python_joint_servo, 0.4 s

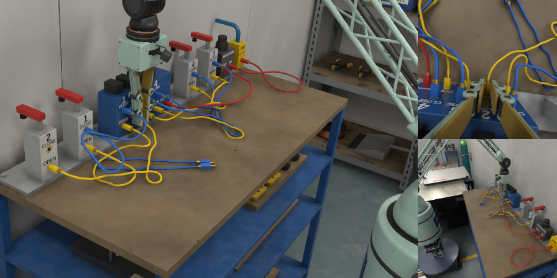R joints 3 44 93 0 43 -4, 863 -44 63, 0 0 -100, 0 100 0, 15. Torso joints 128. Base. Camera -28 1145 823, 42 -77 -48, -85 -52 9
arm.servo_j([0.054, 0.762, 1.629, 0.004, 0.753, -0.061])
arm.gripper.move(0.015)
torso.move(0.128)
base.move(0.000, 0.000, 0.000)

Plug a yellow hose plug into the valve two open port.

arm.servo_j([0.053, 0.759, 1.634, 0.004, 0.749, -0.061])
arm.gripper.move(0.030)
